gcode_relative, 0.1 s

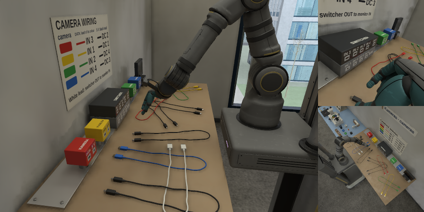R 478 5 147, 49 11 -87, 22 -97 0, 18, tips 13 18 104, 13 61 106, 5 37 62. Base. Camera 315 737 495, 13 -90 -41, -99 -14 1

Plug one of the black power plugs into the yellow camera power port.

G91 G1 X3.0 Y-0.4 Z-12.8
